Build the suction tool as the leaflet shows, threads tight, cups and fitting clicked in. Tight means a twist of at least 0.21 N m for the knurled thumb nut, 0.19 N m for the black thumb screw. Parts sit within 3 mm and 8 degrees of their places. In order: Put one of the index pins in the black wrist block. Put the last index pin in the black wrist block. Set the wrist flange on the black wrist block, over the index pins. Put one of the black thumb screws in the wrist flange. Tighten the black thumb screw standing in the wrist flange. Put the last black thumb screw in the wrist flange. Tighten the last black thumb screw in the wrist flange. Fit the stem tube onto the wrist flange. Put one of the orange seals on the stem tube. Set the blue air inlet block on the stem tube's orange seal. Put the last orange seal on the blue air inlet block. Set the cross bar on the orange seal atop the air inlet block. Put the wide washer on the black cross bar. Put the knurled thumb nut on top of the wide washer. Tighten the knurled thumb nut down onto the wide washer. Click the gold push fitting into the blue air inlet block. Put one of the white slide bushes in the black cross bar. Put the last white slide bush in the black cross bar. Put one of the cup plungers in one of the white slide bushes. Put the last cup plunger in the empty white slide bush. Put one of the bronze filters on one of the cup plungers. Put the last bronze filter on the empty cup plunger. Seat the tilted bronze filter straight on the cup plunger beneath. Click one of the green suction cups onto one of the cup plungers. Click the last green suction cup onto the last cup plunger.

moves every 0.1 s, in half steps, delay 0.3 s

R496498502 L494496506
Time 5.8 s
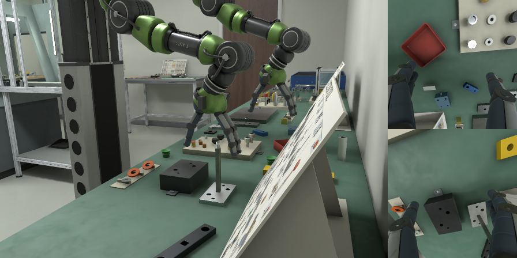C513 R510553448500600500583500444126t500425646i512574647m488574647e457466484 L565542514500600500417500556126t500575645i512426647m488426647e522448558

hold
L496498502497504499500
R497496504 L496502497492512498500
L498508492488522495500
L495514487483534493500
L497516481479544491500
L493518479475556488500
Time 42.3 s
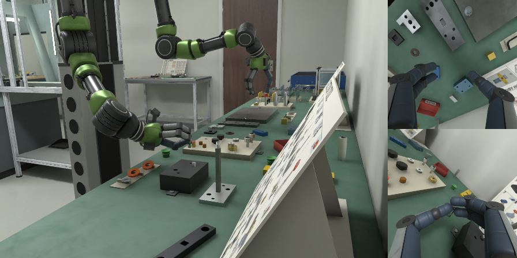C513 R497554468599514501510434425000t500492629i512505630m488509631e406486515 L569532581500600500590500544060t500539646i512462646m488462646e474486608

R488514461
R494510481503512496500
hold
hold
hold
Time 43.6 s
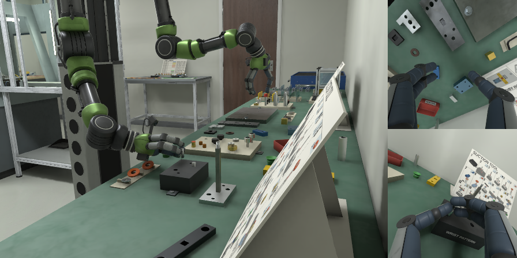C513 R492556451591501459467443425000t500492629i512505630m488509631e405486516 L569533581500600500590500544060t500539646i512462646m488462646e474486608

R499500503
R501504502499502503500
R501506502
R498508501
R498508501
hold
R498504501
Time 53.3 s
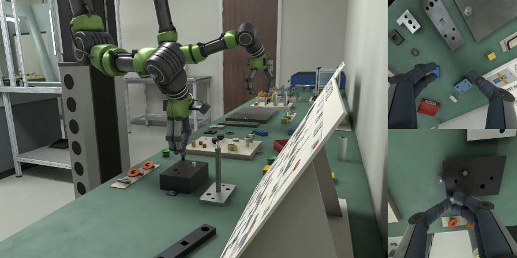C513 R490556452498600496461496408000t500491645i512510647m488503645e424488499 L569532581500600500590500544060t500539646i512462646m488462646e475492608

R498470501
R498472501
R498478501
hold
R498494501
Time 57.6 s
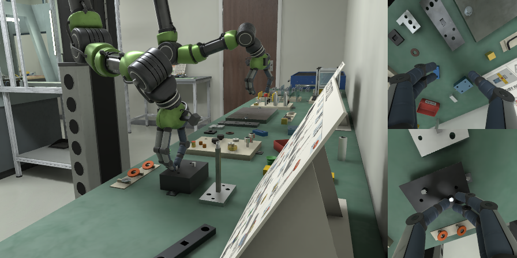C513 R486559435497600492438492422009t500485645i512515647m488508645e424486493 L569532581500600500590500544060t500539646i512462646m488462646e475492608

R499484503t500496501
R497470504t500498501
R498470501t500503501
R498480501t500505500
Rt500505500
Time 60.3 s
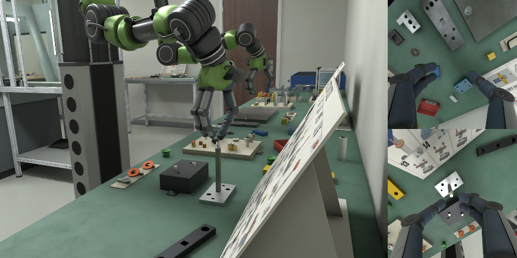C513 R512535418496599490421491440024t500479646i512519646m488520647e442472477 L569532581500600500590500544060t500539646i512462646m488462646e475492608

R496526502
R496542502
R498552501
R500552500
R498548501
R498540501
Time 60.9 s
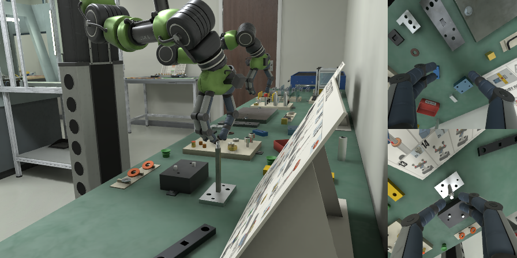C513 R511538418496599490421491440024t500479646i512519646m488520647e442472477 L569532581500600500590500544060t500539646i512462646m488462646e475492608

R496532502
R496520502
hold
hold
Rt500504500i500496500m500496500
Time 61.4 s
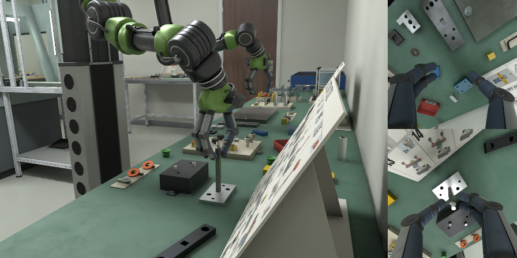C513 R512548418496599490421491440024t500479646i512519646m488520647e443470476 L569532581500600500590500544060t500539646i512462646m488462646e475492608

Rt500505500m500495500
Rt500505500i500496500m500495500
Rt500505500i500495500m500495500
Rt500505500m500495500
Rt500505500i500495500m500495500
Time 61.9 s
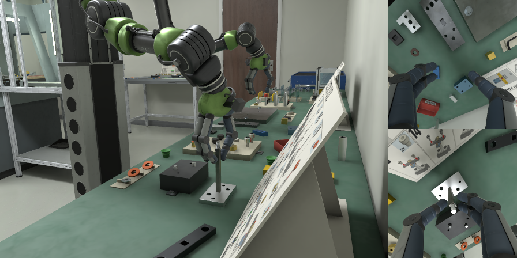C513 R511549418496599490421491440018t500482646i512517646m488517647e443470475 L569532581500600500590500544060t500539646i512462646m488462646e475492608

Rt500505500i500495500m500495500
Rt500501500i500495500m500495500
Ri500495500m500495500
Rt500502499i500499499m500499499
Rt500511496i500494497m500495497
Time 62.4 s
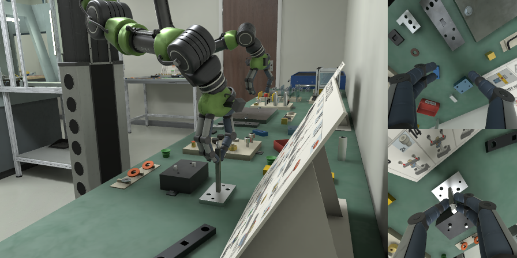C513 R511549418496599490421491440004t500489646i512511647m488510647e443470476 L569532581500600500590500544060t500539646i512462646m488462646e475492608

Rt500518491i500488494m500490494
Rt500521488i500483492m500486493
R499490503t500518490i500482491m500490495
R499482503t500516492i500481491
R499472503
R496466502i500480491
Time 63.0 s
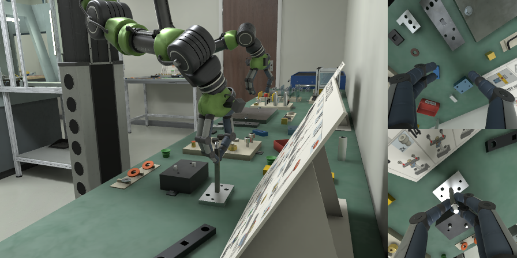C513 R511550418496599490421491440000t500493644i512511647m488501643e443470476 L569532581500600500590500544060t500539646i512462646m488462646e475492608

R496470502
hold
hold
R498494501
hold
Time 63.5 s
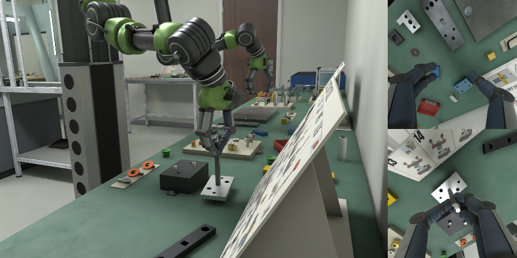C513 R511545418497599490421491440000t500494644i512511647m488500643e442471476 L569532581500600500590500544060t500539646i512462646m488462646e475492608

hold
hold
hold
Rt500514493i500479490
R497496504
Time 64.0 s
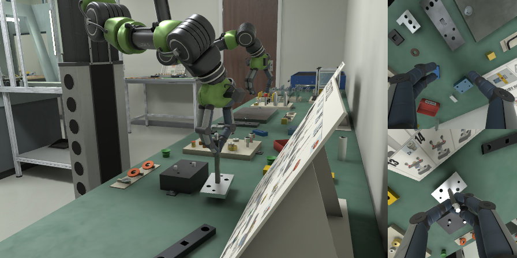C513 R511544418496599490421491440000t500494644i512511647m488500643e442471476 L569532581500600500590500544060t500539646i512462646m488462646e475492608

hold
hold
hold
R495468507
R487444518
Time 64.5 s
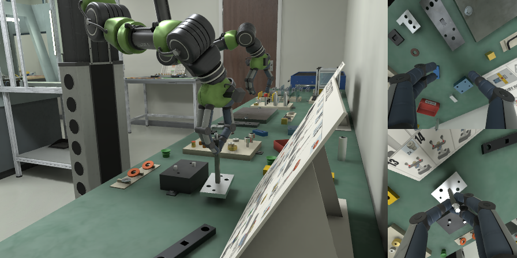C513 R511544418496599490421491440000t500493644i512511647m488500643e442472477 L569532581500600500590500544060t500539646i512462646m488462646e475492608

R463434545496506500500
R438440575494510501500
R417456595493514504500
R412468598491514505500
R425488584493512504500i500479489
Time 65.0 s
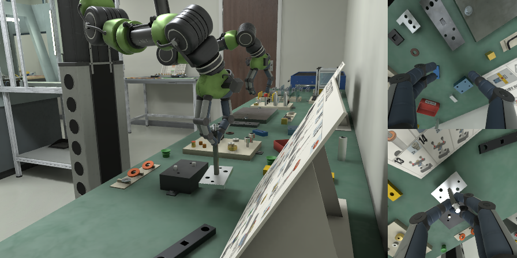C513 R510538420497599489420491440000t500493644i512511647m488500643e439475480 L569532581500600500590500544060t500539646i512462646m488462646e475492608

R441504564495508503500
R465510540
hold
hold
hold
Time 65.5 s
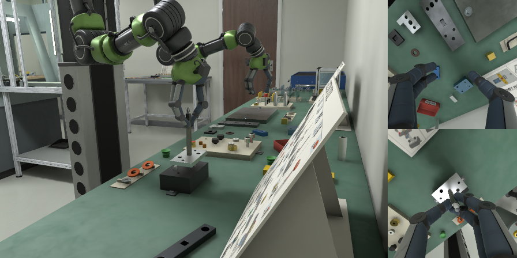C513 R495533437494599484416486448000t500493644i512511647m488500643e424487498 L569532581500600500590500545060t500539646i512462646m488462646e475492608

R496498502
hold
hold
Rt500513494i500478488
hold
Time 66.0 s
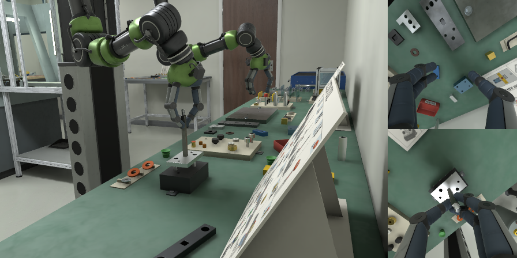C513 R493535439493598484416486448000t500493644i512511647m488500643e422489500 L569532581500600500590500544060t500539646i512462646m488462646e475492608

hold
hold
R498498501
hold
hold
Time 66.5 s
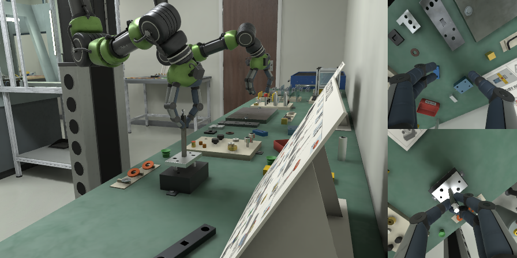C513 R493535439493598484416486448000t500493644i512510646m488500642e422489500 L569532581500600500590500544060t500539646i512462646m488462646e475492608

R498502501502500499500
R497506499503500501500
R497510499
R497512499
R496512502
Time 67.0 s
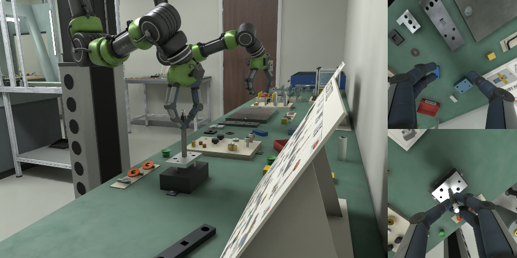C513 R493535439493599484416486448000t500493644i512510646m488500642e422489500 L569532581500600500590500544060t500539646i512462646m488462646e475492608

R499510503
R499510503
R499510503
R499510503
hold
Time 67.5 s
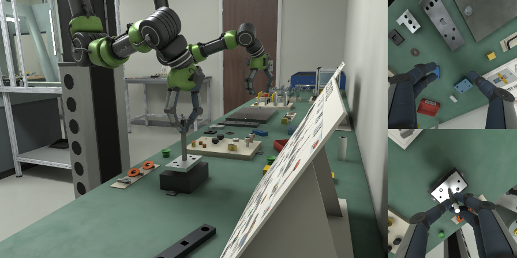C513 R493537439493599485416486448000t500493644i512510646m488500642e422488500 L569532581500600500590500544060t500539646i512462646m488462646e475492608

hold
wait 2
R497502504t500512495i500477488
R497494504
R496488505
R496484505
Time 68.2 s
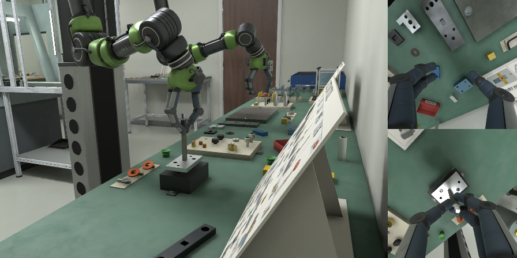C513 R493538438493599485415486448000t500494644i512511646m488500642e423488500 L569532581500600500590500544060t500539646i512462646m488462646e475492608

hold
hold
R496498502
R496502502
hold
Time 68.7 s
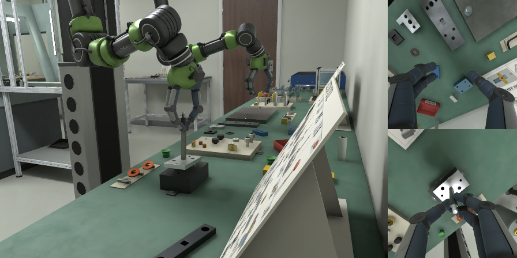C513 R493536439493599485416486448000t500492645i512510646m488499642e422488500 L569532581500600500590500544060t500539646i512462646m488462646e475492608

hold
hold
hold
R497492499507500496500
R498486496515500494500
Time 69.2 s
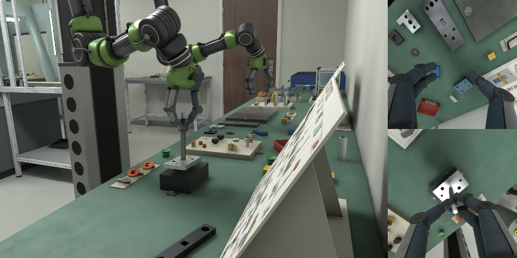C513 R492536439493599486416486448000t500492645i512510646m488499642e422488500 L569532581500600500590500544060t500539646i512462646m488462646e475492608

hold
hold
R497494499504500498500
R498496501
hold
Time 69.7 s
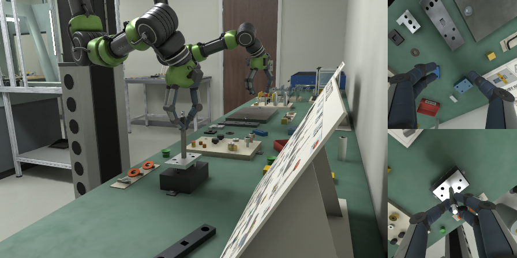C513 R492535439495599491415491448000t500492645i512510646m488499642e423488498 L569532581500600500590500544060t500539646i512462646m488462646e475492608

hold
R499498503
R499500503502500499500
R499502503
R499504503
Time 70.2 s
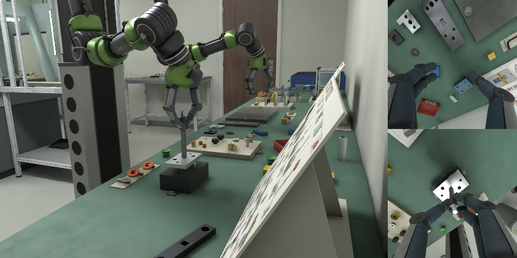C513 R492535438495600493415492447000t500492645i512510646m488499642e423488498 L569532581500600500590500544060t500539646i512462646m488462646e475492608

R498506501
R498508501
R498508501
R499508503
hold
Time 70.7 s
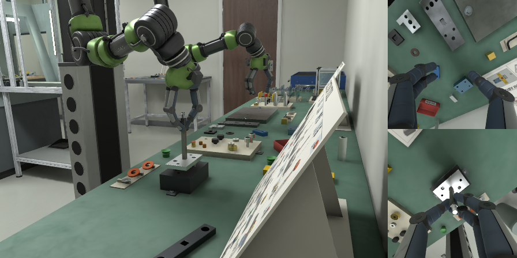C513 R493536439496600493415493447000t500492645i512510646m488499642e423488497 L569532581500600500590500544060t500539646i512462646m488462646e475492608

hold
hold
R498498501
hold
hold
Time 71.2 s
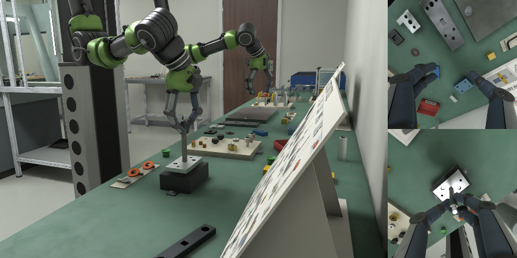C513 R493538439496600493415493447000t500492645i512510646m488499642e423488498 L569532581500600500590500544060t500539646i512462646m488462646e475492608

hold
R498500501
R498504501t500510496i500482491m500496498
Rt500504499i500494498m500498500
R499502503t500499500i500501500m500501500
Rt500498500i500502500m500502500
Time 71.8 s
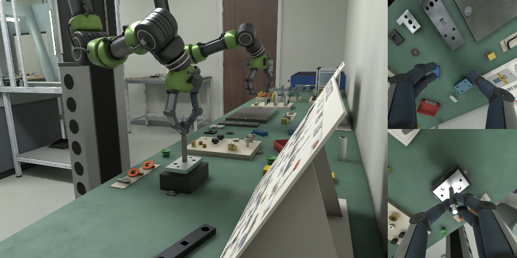C513 R493538439496600493415493447000t500492645i512510646m488499642e423488498 L569532581500600500590500544060t500539646i512462646m488462646e475492608

Rt500497499i500503499m500503499
Rt500496500i500503500m500505500
Rt500489500i500510500m500514503
Ri500508500m500515503
Rt500493500i500504500m500513503
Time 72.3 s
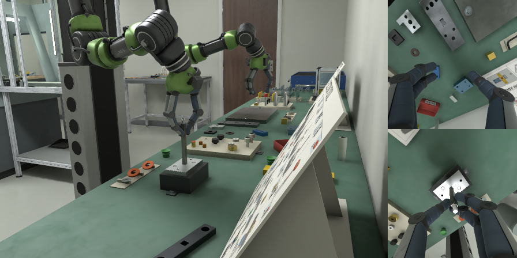C513 R493539439496600493415493447000t500490645i512513647m488501643e423488498 L569532581500600500590500544060t500539646i512462646m488462646e475492608

Rm500508502
R498498501
R498488501
R498476501m500502500
R497460499m500501500
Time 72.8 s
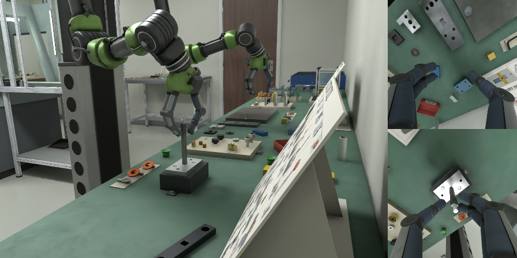C513 R493539439496600493415493447023t500479645i512520646m488517646e423488498 L569532581500600500590500544060t500539646i512462646m488462646e475492608

R497448499
R496440500
R496440500
R494456501
hold
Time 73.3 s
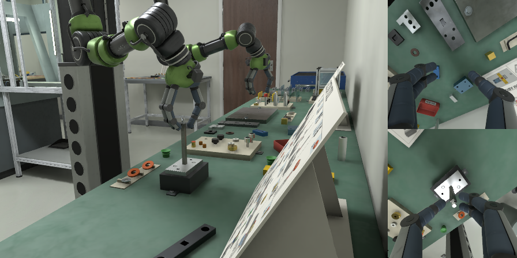C513 R493534438496600493415493447024t500479645i512520646m488520646e423488497 L569532581500600500590500544060t500539646i512462646m488462646e475492608

hold
hold
hold
R506486519
R512478543t500495500i500505500m500505500
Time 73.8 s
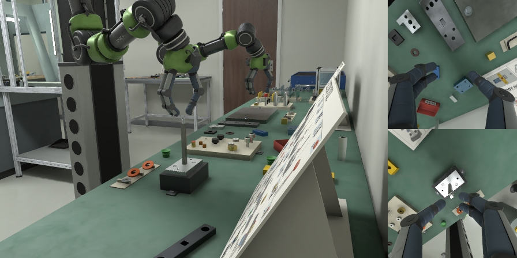C513 R492526438496600493415493447024t500479645i512520646m488520646e424487496 L569532581500600500590500544060t500539646i512462646m488462646e475492608

R527492579503502501500m500506500
R536518608504504503500i500505500
R545542628505508502500
R546554639505510502500
R549558642507510501500
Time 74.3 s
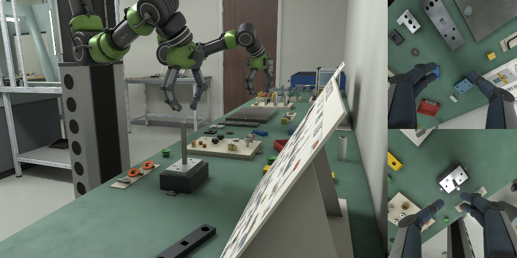C513 R495525445496600494415493448032t500475645i512524647m488524646e423488499 L569532581500600500590500544060t500539646i512462646m488462646e475492608

R554560641508510502500
R554558641508510502500
R554554641508512502500
R550554643509512500500
R549556644509510500500
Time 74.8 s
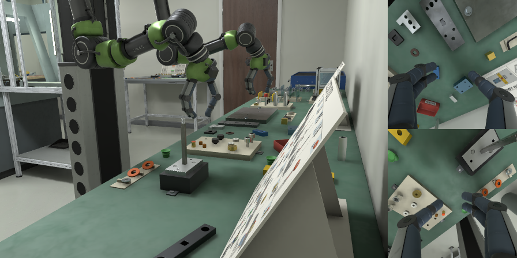C513 R505535472493600498412493453035t500474645i512526647m488526646e420491509 L569532581500600500590500544060t500539646i512462646m488462646e475492608

R547556645509510500500
R547556641507510501500
R544554631507508501500
R538554616506508499500
R529552591
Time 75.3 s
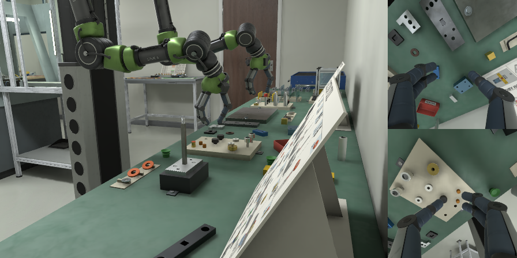C513 R515547501491600504409494459035t500474645i512526647m488526646e421491515 L569532581500600500590500544060t500539646i512462646m488462646e475492608

R519548565
R510534535502502499500
hold
hold
hold
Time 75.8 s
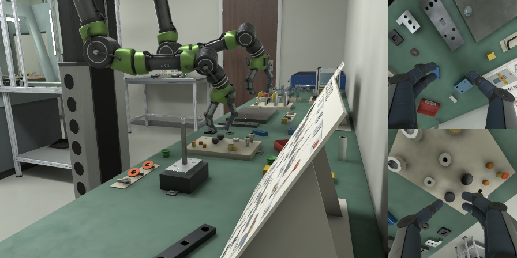C513 R522557520491599507407494463035t500474645i512526647m488526646e425490519 L569533581500600500590500544060t500539646i512462646m488462646e475492608

hold
R500510500
R502520499500498500500
R502526499
R500524500
hold
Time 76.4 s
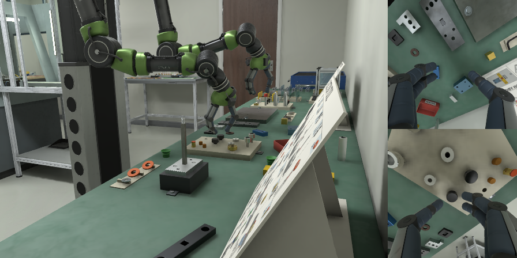C513 R523559522491599508407495463035t500474645i512526647m488526646e426490519 L569532581500600500590500544060t500539646i512462646m488462646e475492608

R498508501
R498502501
Rt500503500i500496500m500496500
Rt500504500i500495500m500495500
Rt500504500i500495500
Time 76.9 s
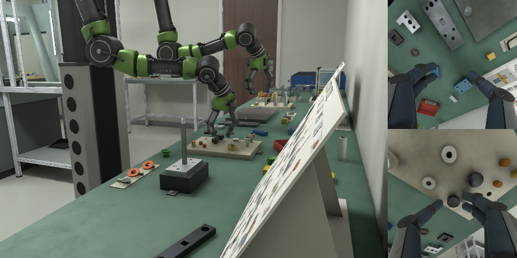C513 R523563521491599508407494463035t500474645i512526647m488526646e427490519 L569533581500600500590500544060t500539646i512462646m488462646e475492608

Rt500504500i500495500m500495500
Rt500504500i500495500m500495500
Rt500504500i500495500m500495500
Rt500504500i500495500m500495500
Rt500504500i500495500m500495500
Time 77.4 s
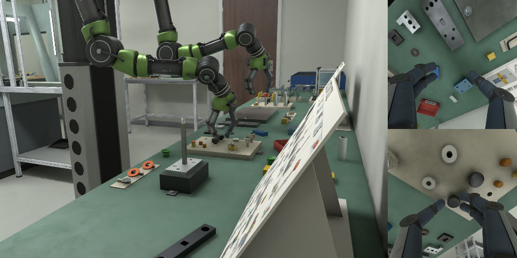C513 R523563522491599508407495462025t500478645i512520647m488521646e427490519 L569533581500600500590500544060t500539646i512462646m488462646e475492608

R497498499t500502499i500498499m500498499
R500494500t500508496i500494497m500494497
R500488500t500514494i500490496m500490496
R500478500t500515494i500488496m500489496
R500470500i500488496m500488496
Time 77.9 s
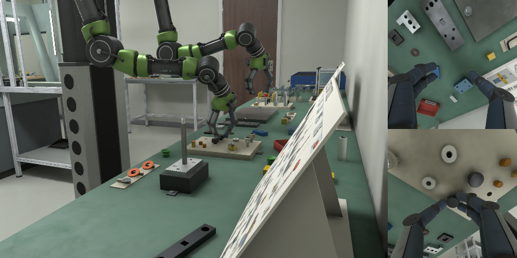C513 R523563522491599508407495462017t500481645i512516647m488516647e427490519 L569532581500600500590500544060t500539646i512462646m488462646e475492608

R500468500
R501468502
hold
R498486501
hold
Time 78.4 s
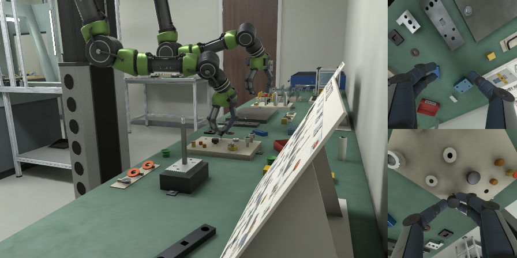C513 R523559521491599508407495462015t500483644i512515646m488516646e427490519 L569532581500600500590500544060t500539646i512462646m488462646e475492608

hold
hold
hold
R491484480
R482468455
R472454424500502500500
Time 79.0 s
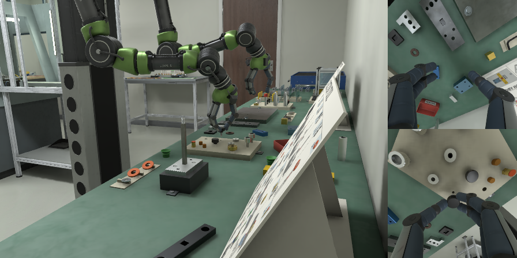C513 R524557522491599508407495462015t500483644i512515646m488516646e427490519 L569533581500600500590500544060t500539646i512462646m488462646e475492608

R464446401500504500500
R459440383500506500500
R456438373
R450438370498506501500
R446440370498506501500
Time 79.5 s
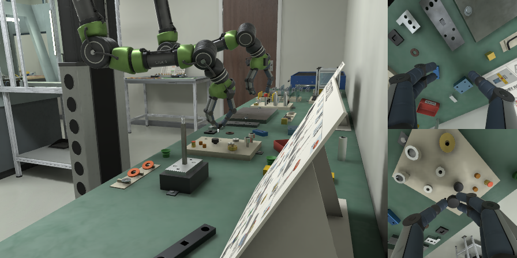C513 R520550510491599508407495464015t500483644i512515646m488516646e424490517 L569533581500600500590500544060t500539646i512462646m488462646e475492608

R445440369498506501500
R446438368498506501500
R449436368498506501500
R448434371496506502500
R451432372496506502500
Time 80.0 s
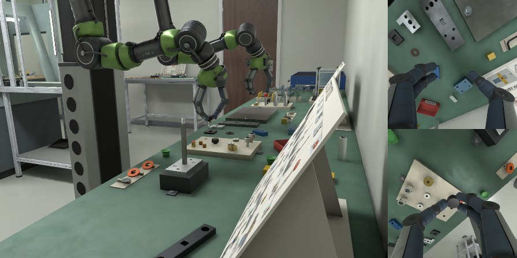C513 R511538484492599508406495467015t500483644i512515646m488515646e421491513 L569532581500600500590500544060t500539646i512462646m488462646e475492608

R450430370498506501500
R452430369498506501500
R450432370499506503500
R449440368499506503500
R450454370498506501500
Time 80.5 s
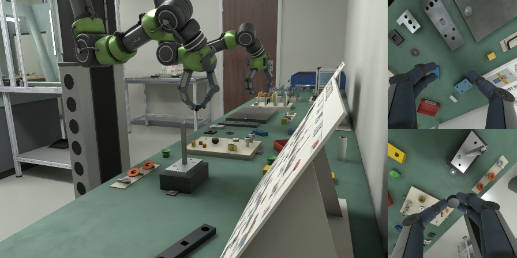C513 R501525459492599507404495472015t500483644i512515646m488515646e423489504 L569532581500600500590500544060t500539646i512462646m488462646e475492608

R457500387498504501500
R466550412
R478598446498502501500
R489626476
R497634495
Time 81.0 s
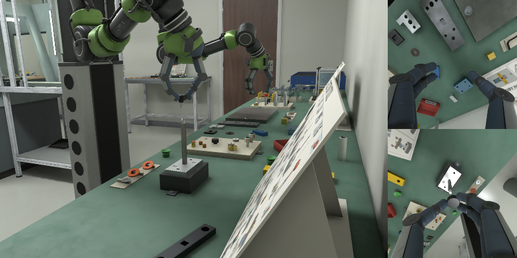C513 R492518434492599507403494475015t500483644i512515646m488515646e427485491 L569532581500600500590500544060t500539646i512462646m488462646e475492608

R500628504
R500606504
R499584503t500512496i500487495
R500552500
hold
